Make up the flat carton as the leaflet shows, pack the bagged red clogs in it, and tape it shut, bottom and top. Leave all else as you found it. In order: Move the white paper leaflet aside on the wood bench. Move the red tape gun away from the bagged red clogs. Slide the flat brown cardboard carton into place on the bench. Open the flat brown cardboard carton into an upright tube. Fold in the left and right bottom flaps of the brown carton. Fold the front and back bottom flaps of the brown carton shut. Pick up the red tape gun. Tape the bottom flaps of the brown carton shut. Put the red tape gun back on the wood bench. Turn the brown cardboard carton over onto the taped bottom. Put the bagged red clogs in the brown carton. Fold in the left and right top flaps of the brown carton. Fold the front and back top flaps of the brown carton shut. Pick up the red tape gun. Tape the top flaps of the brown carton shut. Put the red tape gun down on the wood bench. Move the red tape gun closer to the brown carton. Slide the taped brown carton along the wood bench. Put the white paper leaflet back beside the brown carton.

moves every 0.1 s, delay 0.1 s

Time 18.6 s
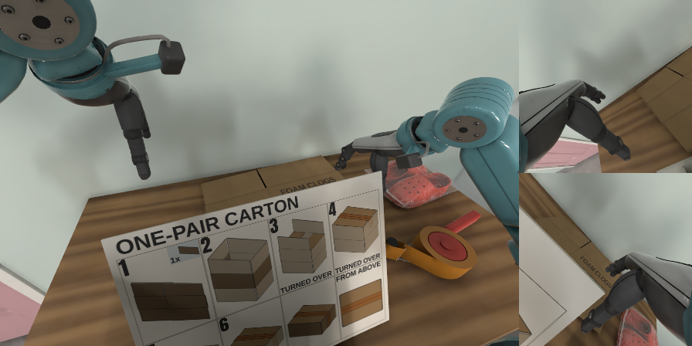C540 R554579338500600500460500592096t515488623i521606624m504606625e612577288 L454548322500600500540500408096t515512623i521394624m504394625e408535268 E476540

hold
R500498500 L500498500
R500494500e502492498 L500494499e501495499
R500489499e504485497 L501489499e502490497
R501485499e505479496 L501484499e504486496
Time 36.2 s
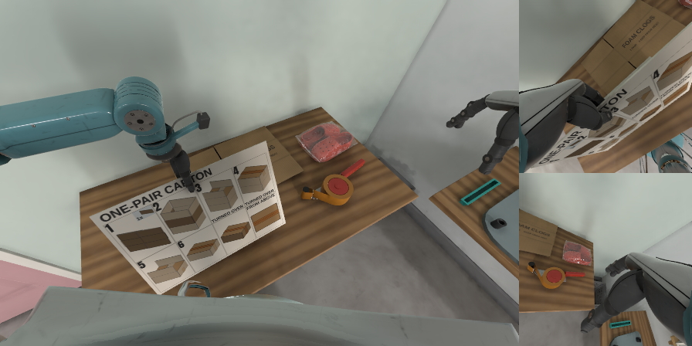C554 R600575322500600500507500600096t515488623i521606624m504606625e631561242 L457608318528583451540444428000t516449621i520437624m504436624e388552291 E504554

L451499510
L450499510500501500500
L450500510e483489476
L451500510e486489479
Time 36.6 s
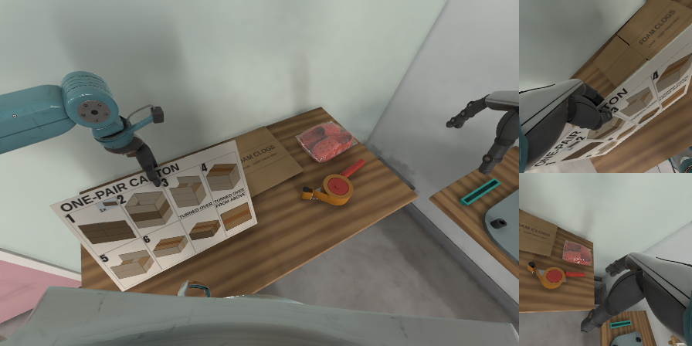C554 R600575322500600500507500600096t515488623i521606624m504606625e631561242 L436608322527583451540444427000t516449621i520437624m504436623e377549279 E504554

L452500510
L451499509500501500500
L450499509
L450499509
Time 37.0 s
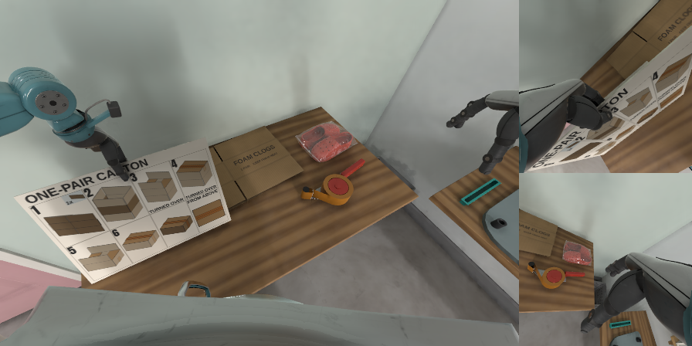C554 R600575322500600500507500600096t515488623i521606624m504606625e631561242 L415608326527582450539443427000t516449621i520437624m504436623e372545271 E504554

L450499509
L450498509
L451498509500501501500
L451499508
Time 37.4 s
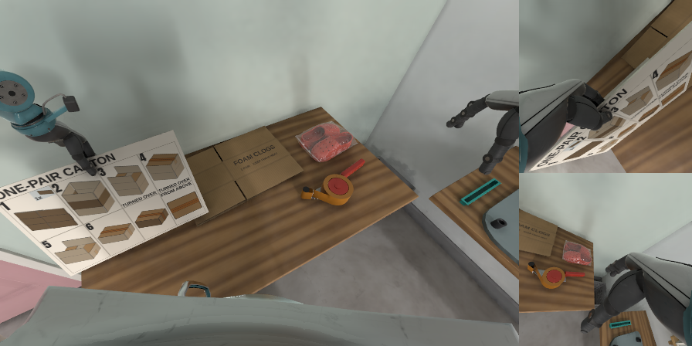C554 R600575322500600500507500600096t515488623i521606624m504606625e631561242 L393608330527582450538443427000t516449621i520437624m504436624e370544266 E504554

L452501508
L455504509
L466510508500501500500
L481517504
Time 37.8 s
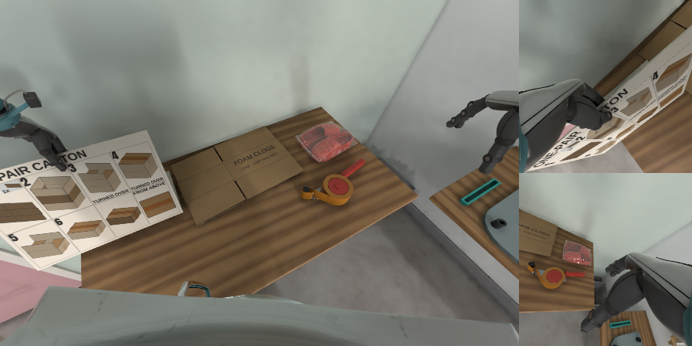C554 R600575322500600500507500600096t515488623i521606624m504606625e631561242 L373608334526582450538443427000t516449621i520437624m504436623e371545268 E504554

L492520503
L497518506e506503509
L497513509501500501500
L495509512
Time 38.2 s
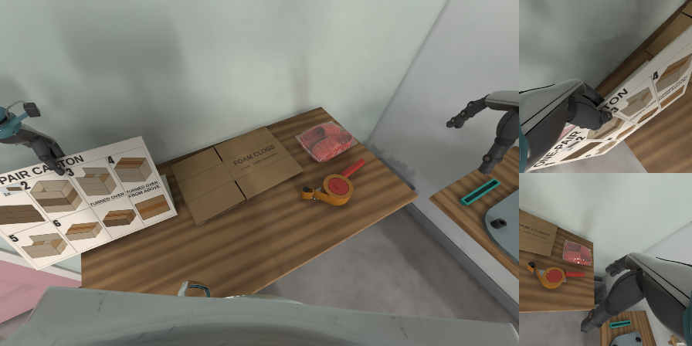C554 R600575322500600500507500600096t515488623i521606624m504606625e631561242 L367616336526582450537443427000t516449621i520437624m504436624e373547272 E504554

L495507509501500501500
hold
hold
hold
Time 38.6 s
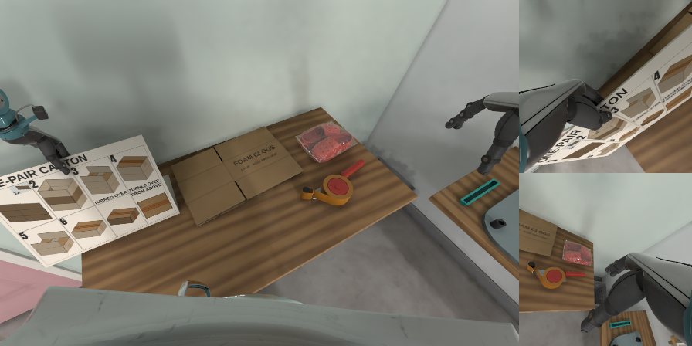C554 R600575322500600500507500600096t515488623i521606624m504606625e631561242 L366620339525583451538445426000t516449621i520437624m504436624e375549276 E504554

L500499500
L500500500t502483491i500515495m501506498
Lt500494497i500505498m500502499
Lt500501500i500499500m500499500
Lt500501500i500499500
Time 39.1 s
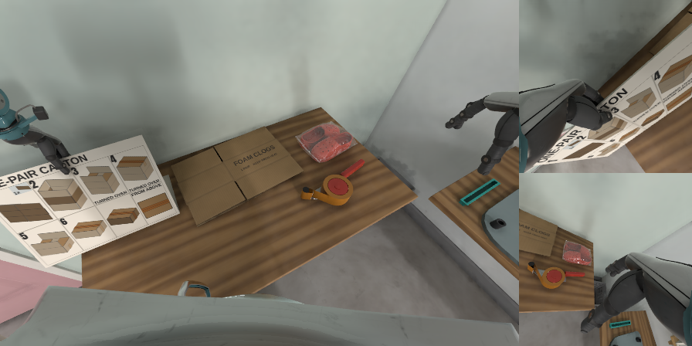C554 R600575322500600500507500600096t515488623i521606624m504606625e631561242 L366620339525584451538445426000t516450621i520437624m504436624e375549276 E504554

Lt500502500i500498500m500498500
Lt500502500i500498500m500498500
Lt500509501i500494500m500494500
Lt500523503i500486501m500486501
L500500500t500528503i500480500m500482501
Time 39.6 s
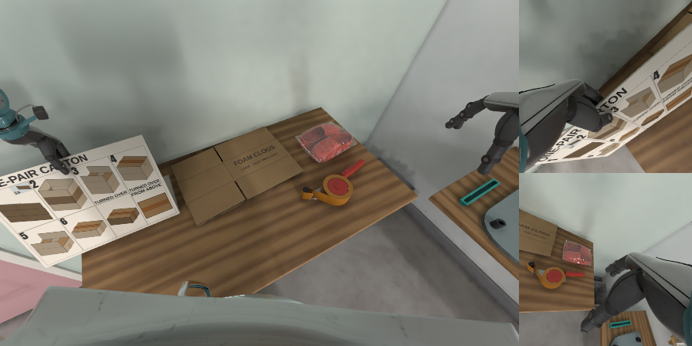C554 R600575322500600500507500600096t515488623i521606624m504606625e631561242 L366620339525583451538445426007t515454621i520432625m504432624e375549276 E504554

Lt500523502i500487500m500488501
Lt500514501i501497500m500497500
Li501504500m500503500
Li500505500m500505500
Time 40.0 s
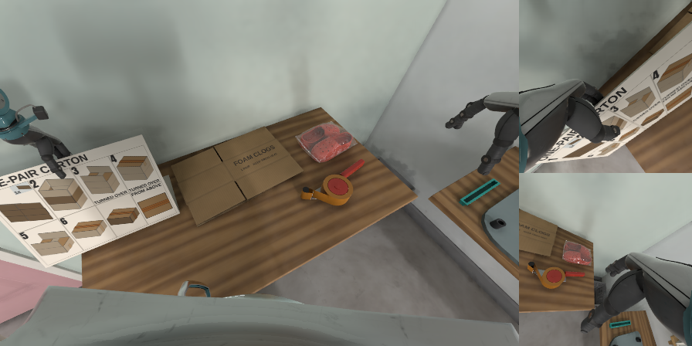C554 R600575322500600500507500600096t515488623i521606624m504606625e631561242 L366620339525583451538445426050t515481624i521416625m504416625e375549276 E504554

Li500505500m500505500
hold
hold
hold
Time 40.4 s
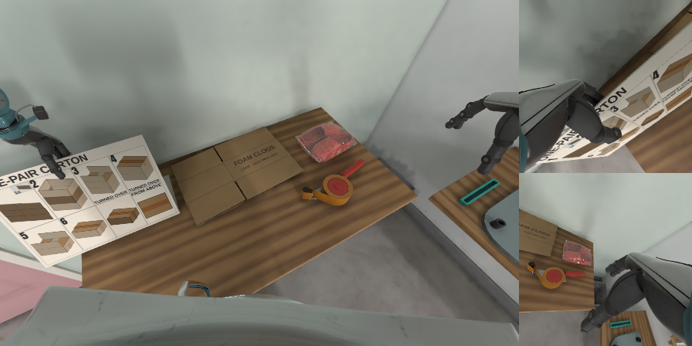C554 R600575322500600500507500600096t515488623i521606624m504606625e631561242 L366620339525583451538445426047t515484625i521422625m504422625e375549276 E504554

hold
hold
hold
L500501500
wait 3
L497488506501500500500
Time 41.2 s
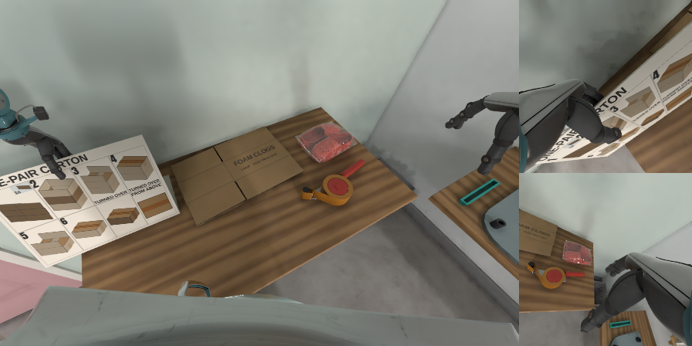C554 R600575322500600500507500600096t515488623i521606624m504606625e631561242 L366620339525583451538445426046t515484625i521423625m504423625e375549276 E504554

L494476512502500501500
L493471513
L494471511502500501500
L504470502506502503500
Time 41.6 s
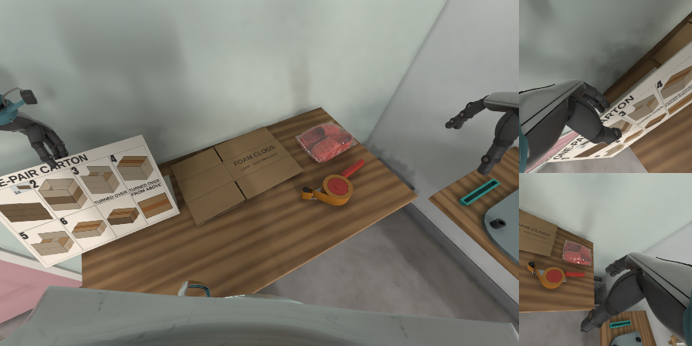C554 R600575322500600500507500600096t515488623i521606624m504606625e631561242 L363611344524585453539447425046t515484625i521423625m504423625e376547278 E504554

L517468492509505504500
L530472485511508505500
L541478485512509504500
L548487492511509503500
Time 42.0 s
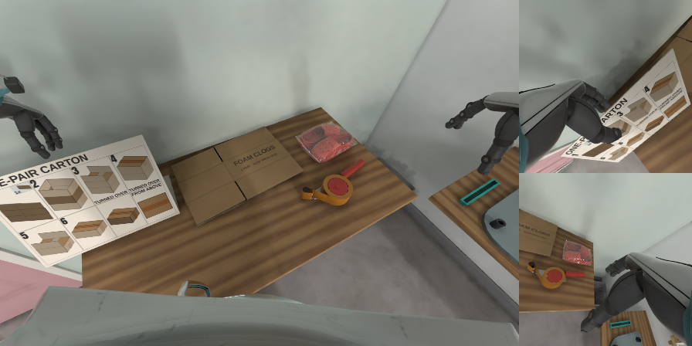C554 R600575322500600500507500600096t515488623i521606624m504606625e631561242 L372599341515592463535461415046t515484625i521423625m504423625e370542268 E504554

L551493500509509501500
L552497506508510500500
L551499508507510500500
L551499508507510501500
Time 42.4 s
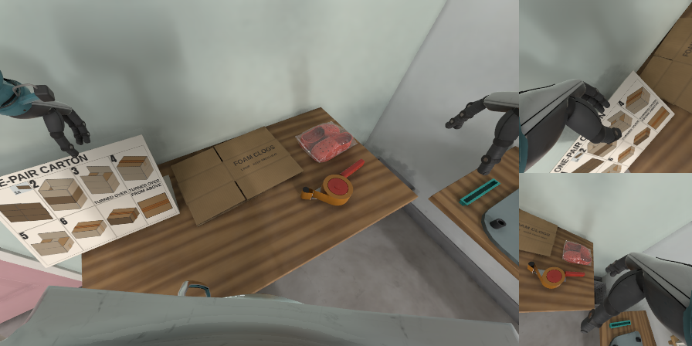C554 R600575322500600500507500600096t515488623i521606624m504606625e631561242 L393596342508597475523474406046t515484625i521423625m504423625e368541262 E504554

L551498508508510501500
L551498508508509501500e507502518
L552498507508509501500
L552498507508510501500
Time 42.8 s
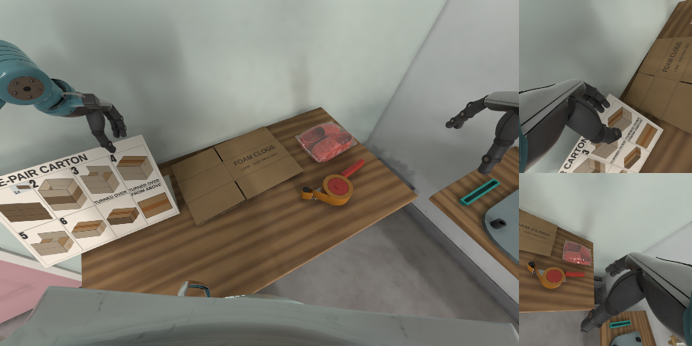C554 R600575322500600500507500600096t515488623i521606624m504606625e631561242 L414595345503599486510485402046t515484625i521423625m504423625e371542268 E504554

L551499508508510500500
L550500508508510500500
L548500507507509501500
L532500505505506501500
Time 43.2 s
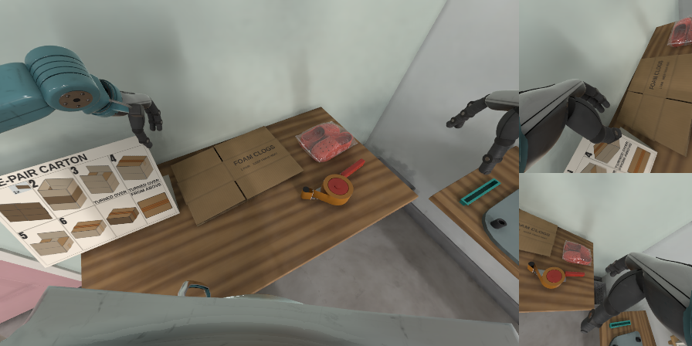C554 R600575322500600500507500600096t515488623i521606624m504606625e631561242 L436594349501600497495497400046t515484625i521423625m504423625e376545279 E504554

L512500502
hold
hold
hold
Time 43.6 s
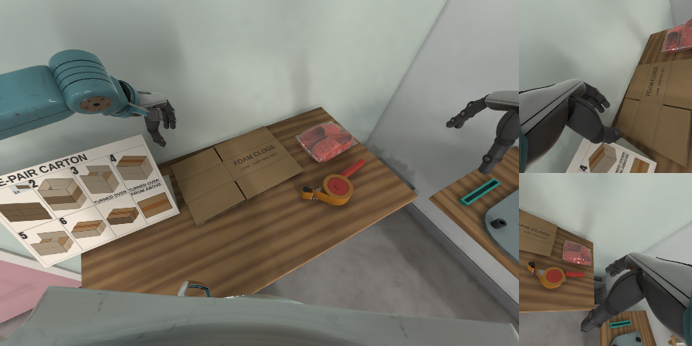C554 R600575322500600500507500600096t515488623i521606624m504606625e631561242 L442594350500600500492500400046t515484625i521423625m504423625e380547283 E504554

hold
B501498501
B503490504
B507479509
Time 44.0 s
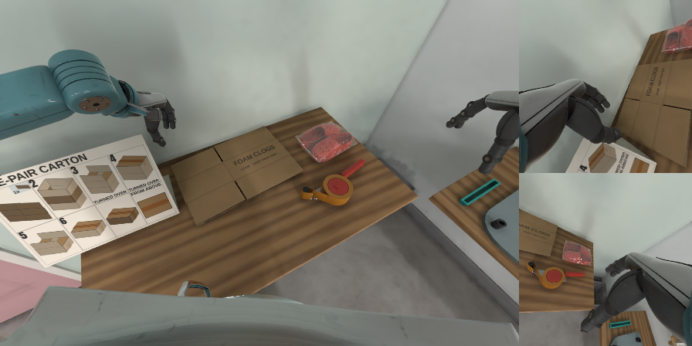C554 R600575322500600500507500600096t515488623i521606624m504606625e631561242 L442594350500600500492500400046t515484625i521423625m504423625e379547283 E504554

B511468513
B514458517
B517450520
B520444523
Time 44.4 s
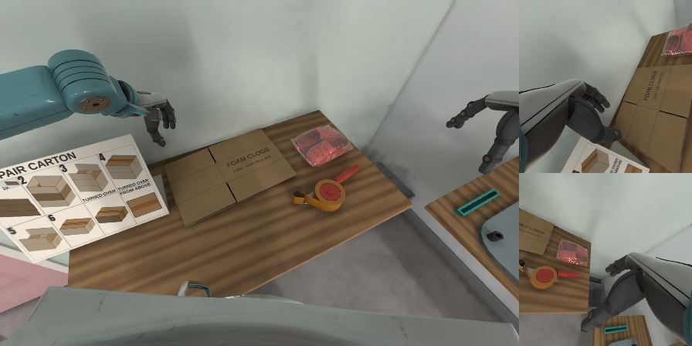C554 R600575322500600500507500600096t515488623i521606624m504606625e628561240 L442594350500600500492500400046t515484625i521423625m504423625e377547283 E504554

B521441525
B521440525
B521441524
B519444523
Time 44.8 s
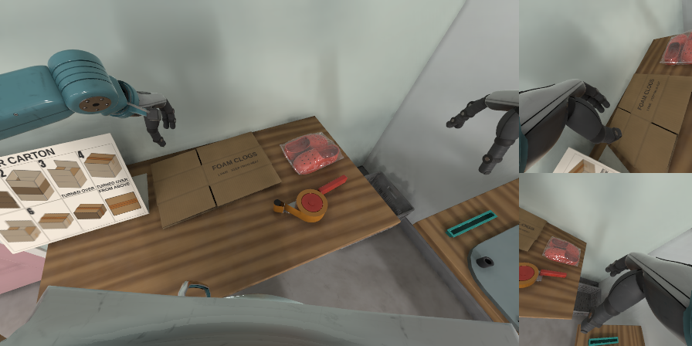C554 R600575322500600500507500600096t515488623i521606624m504606625e627561240 L442594350500600500492500400046t515484625i521423625m504423625e376547283 E504554

B517450521
B515458518
B512467514
B508477509
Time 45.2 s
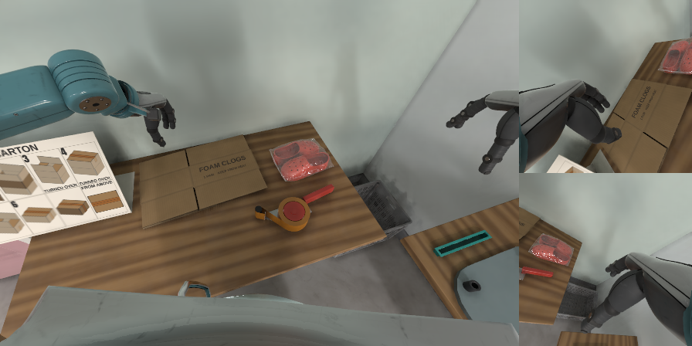C554 R600575322500600500507500600096t515488623i521606624m504606625e628561241 L441594350500600500492500400046t515484625i521423625m504423625e377547283 E504554

B504489505
hold
hold
hold
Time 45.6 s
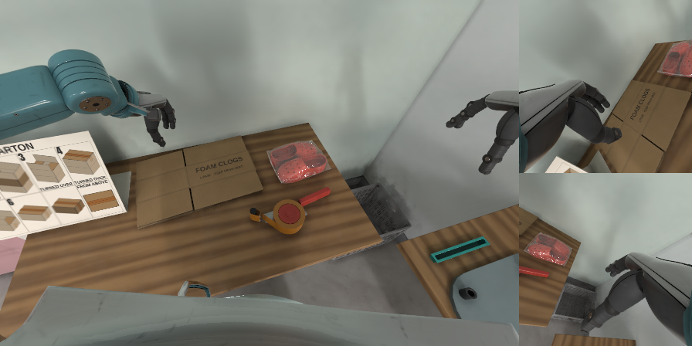C554 R600575322500600500507500600096t515488623i521606624m504606625e631561242 L442594350500600500492500400046t515484625i521423625m504423625e379547283 E504554

hold
hold
hold
hold
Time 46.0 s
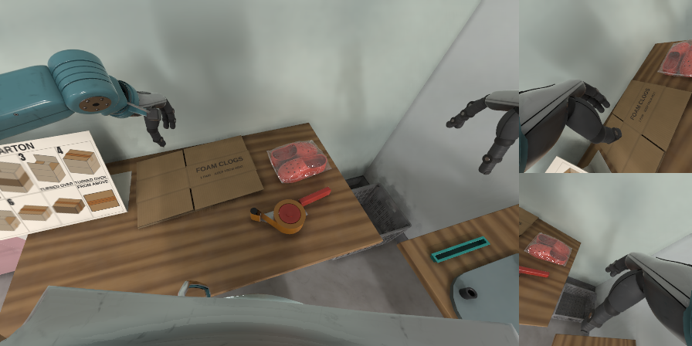C554 R600575322500600500507500600096t515488623i521606624m504606625e630561242 L441594350500600500492500400046t515484625i521423625m504423625e379547283 E504554

hold
Rt500496499i500505498m500502499
Rt498488494i500514493m500509495
Rt501481489i500520487m500518489
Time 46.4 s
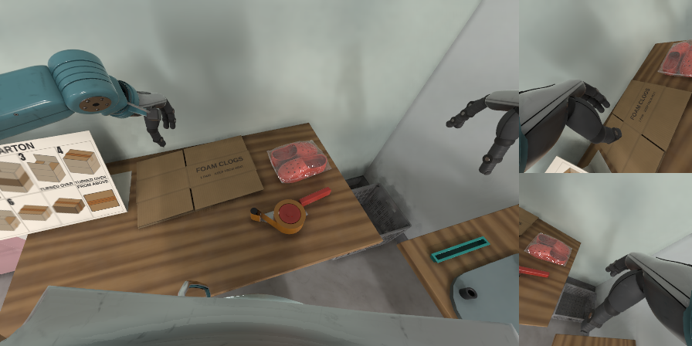C554 R600575322500600500507500600096t515486622i521608623m504607625e631561242 L442594350500600500492500400046t515484625i521423625m504423625e379547283 E504554

Rt502480486i500519485m500519487
Rt500486488i500513488m500512490
Rt501493493m500509492
Rt499497497i500503497
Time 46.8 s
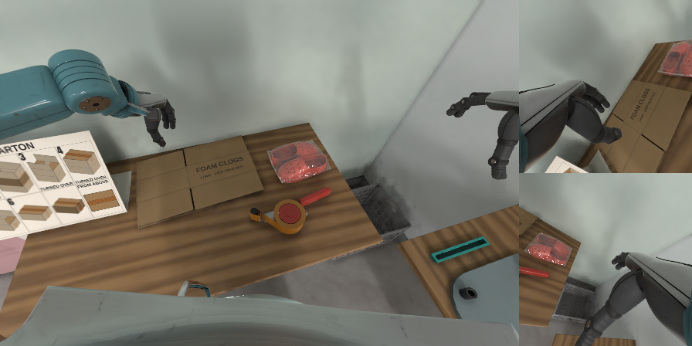C554 R600575322500600500507500600096t515465608i521628609m504626612e631561242 L442594350500600500492500400046t515484625i521423625m504423625e379547283 E504554

Rt499499499
R496503501500498500500t499503502i500496503m500496503
R481516503500492500500t500505504i500495504m500495504
R466528505500485500500i500495504m500495504
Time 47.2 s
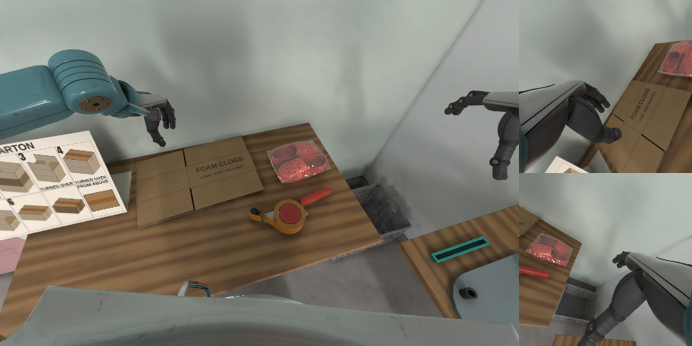C554 R599576322500600500505500600096t515465608i521628609m504628610e631561242 L442594350500600500492500400046t515484625i521423625m504423625e379547283 E504554

R457534506500482500500t500503504i500497503m500497503
R454534506500482500500t500504503i500497502m500498501
R454534506500482500500t500499500i500499501m500499501
R455534506500482500500t500502501i500497502m500498501
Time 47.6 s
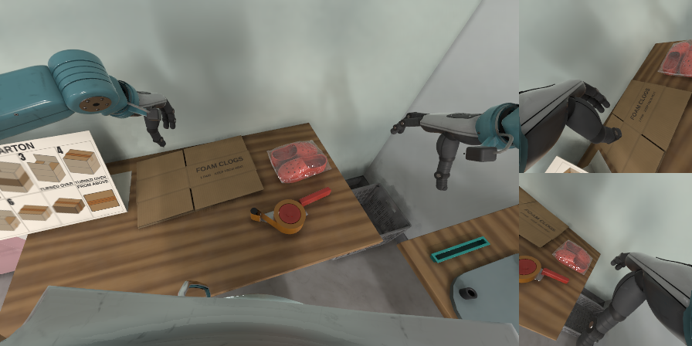C554 R580590325501600499479501598096t515470612i521623612m504624613e626570247 L442594350500600500492500400046t515484625i521423625m504423625e379547283 E504554

R456534506501482501500t500509505i500493504m500496502
R457534506501481501500t501500500i500501500m500501500
R457534506500481500500t500498498
R456534506500482500500t500495497
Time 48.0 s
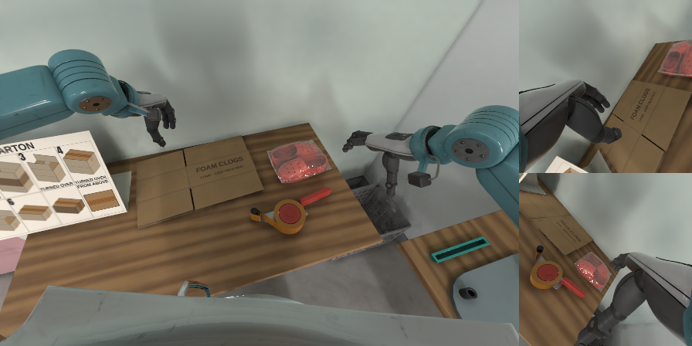C554 R562605327501600500453500588096t515473614i521621614m504622614e618580253 L442594350500600500492500400046t515484625i521423625m504423625e379547283 E504554

R456534506500482501500
R457534506500482501500
R457535506501482500500
R459537506501483500500
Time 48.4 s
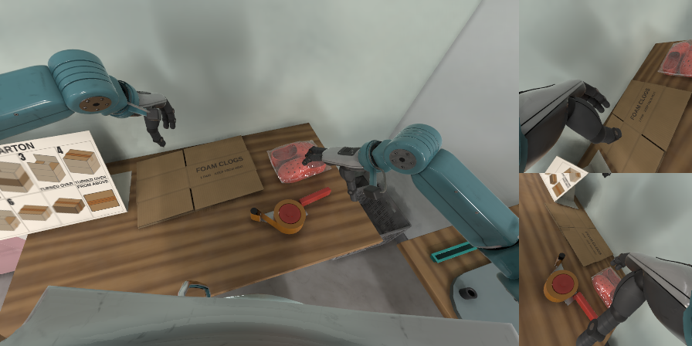C554 R543620330500600500431501573096t515470612i521624613m504624614e607588260 L442594350500600500492500400046t515484625i521423625m504423625e379547283 E504554

R468543504500487500500
R478548502500491501500
R489553500
R496550500501499500500
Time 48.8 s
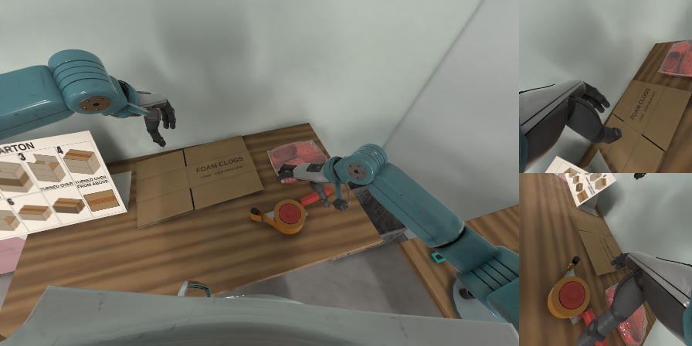C554 R530639332500600500420500559096t515470612i521624613m504624614e596594264 L442594350500600500492500400046t515484625i521423625m504423625e379547283 E504554

R500530500
R500510499
hold
hold
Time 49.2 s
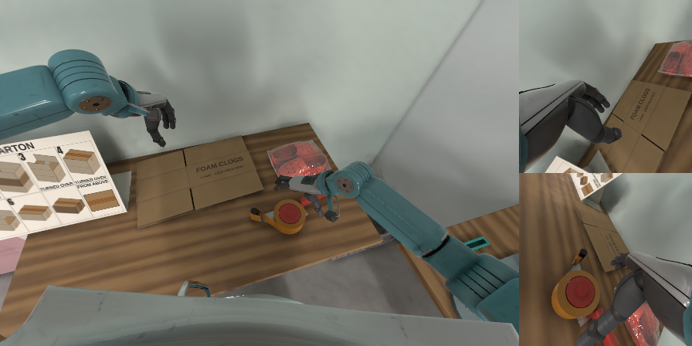C554 R530649331500600500419500559096t515470612i521624613m504624614e593598262 L442594350500600500492500400046t515484625i521423625m504423625e379547283 E504554

R492514497
R485529494500501500500
R486533494
R493528497
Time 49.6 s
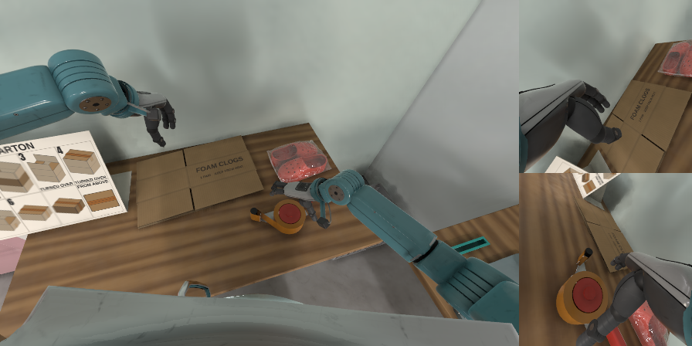C554 R526657330500600500420500560096t515470612i521624613m504624614e590600261 L442594350500600500492500400046t515484625i521423625m504423625e379547283 E504554

R498525499
R501523500
R501522500
R500520500
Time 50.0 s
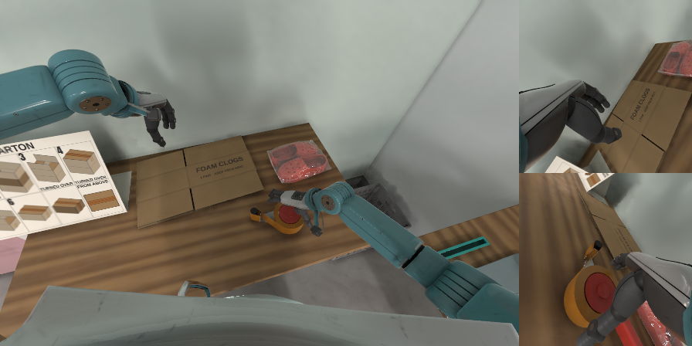C554 R525668329500600500420500560096t515470612i521624613m504624614e586602260 L442594350500600500492500400046t515484625i521423625m504423625e379547283 E504554

R500513500
hold
hold
R500500500
Ri500495503m500497502
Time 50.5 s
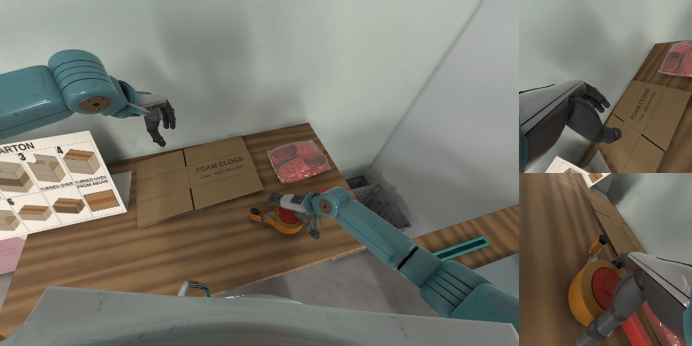C554 R525672329500600500420500560096t515469612i521624613m504624614e584603260 L442594350500600500492500400046t515484625i521423625m504423625e379547283 E504554

Ri500493505m500494504
hold
Ri500495504m500495504
Ri500494504m500495504
Ri500494504m500495503
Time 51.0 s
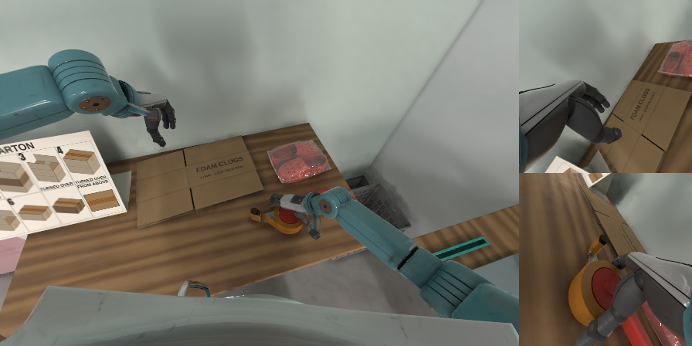C554 R525672329500600500420500560096t515469612i521617618m504619618e584603260 L442594350500600500492500400046t515484625i521423625m504423625e379547283 E504554

Ri500493504m500495503
Ri500494503m500495503
Ri500498501m500495503
Rm500495503
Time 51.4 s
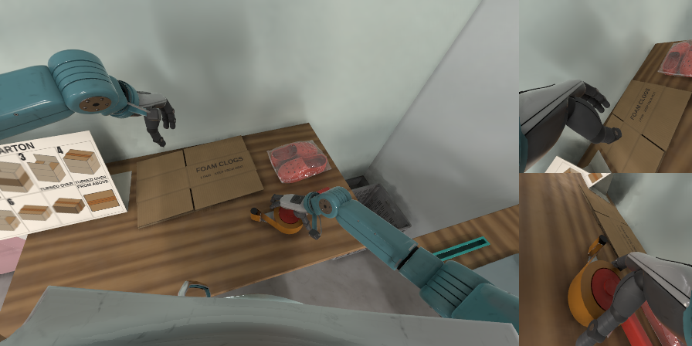C554 R525672330500600500420500560096t515469612i521612621m504613622e584603260 L442594350500600500492500400046t515484625i521423625m504423625e379547283 E504554

Ri500499500m500495502
Rm500495502
Rm500495501
R500499500m500496500
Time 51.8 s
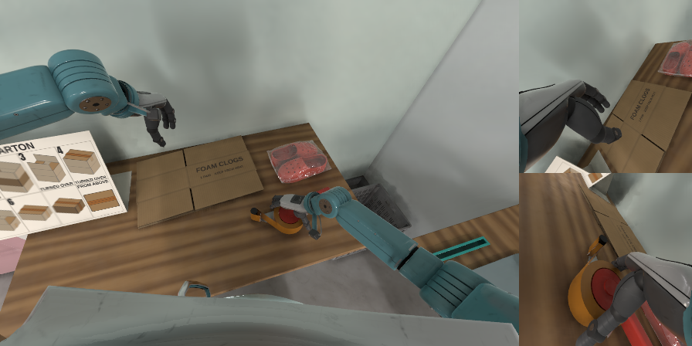C554 R525672330500600500420500560096t515469612i521612621m504607625e584603260 L442594350500600500492500400046t515484625i521423625m504423625e379547283 E504554

R500491501m500495500
R500481501m500495500
R500472501i500499500m500499500
R500469500t500511506i500491503m500495501
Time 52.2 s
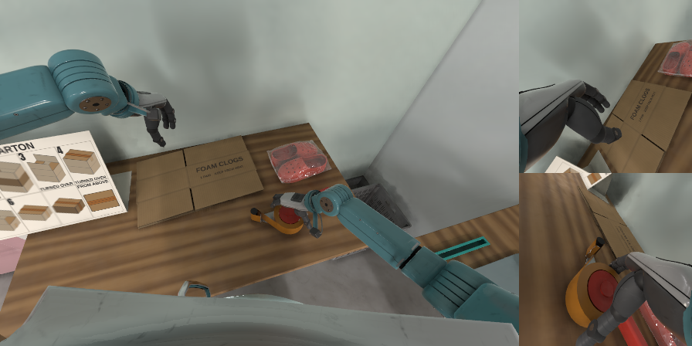C554 R525668330501600500420500560096t515469612i521611621m504602625e585602260 L442594350500600500492500400046t515484625i521423625m504423625e379547283 E504554

R501479500t501522511i500482505m500491501
Rt501533511i499475505m500486500
Rt501534507i499473505m500483498
Rt500494498i500498499m500500499
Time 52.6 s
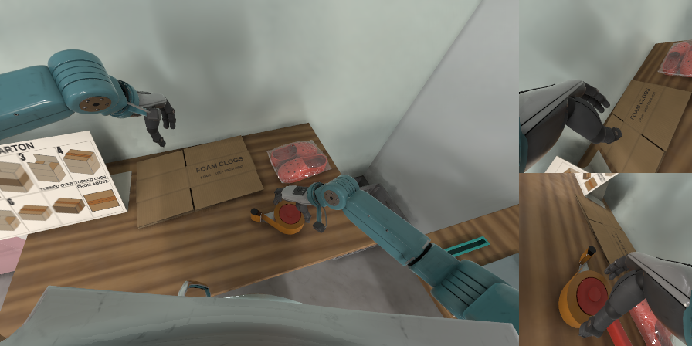C554 R525660330500600500420500560091t516488622i521595626m504593626e588601260 L442594350500600500492500400046t515484625i521423625m504423625e379547283 E504554

Rt499488498i501505498m500499500
Rt499484498i501512497m500497500
Ri500501499m500495500
Rt500501501i500495500m500495500
